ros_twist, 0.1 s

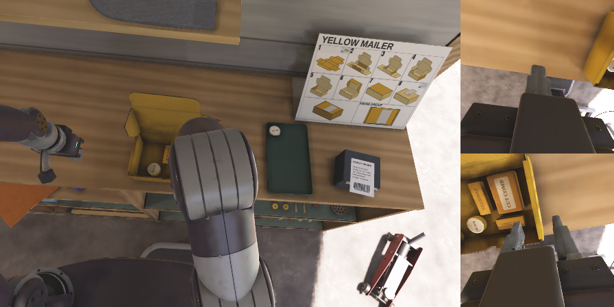R 417 -95 105, 17 0 -99, -2 -100 -1, 46. L 409 248 121, 10 0 -99, -2 -100 0, 0. Base. Camera 160 -134 844, 37 -6 -93, 5 -100 8

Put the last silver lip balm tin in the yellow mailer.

right_twist: {linear: {x: 0.020, y: -0.218, z: 0.003}, angular: {x: 0.00, y: 0.00, z: 0.00}}
right_gripper: {position: 0.046}
left_twist: {linear: {x: 0.000, y: 0.000, z: 0.000}, angular: {x: 0.00, y: 0.00, z: 0.00}}
left_gripper: {position: 0.000}
cmd_vel: {linear: {x: 0.000, y: 0.000}, angular: {z: 0.00}}
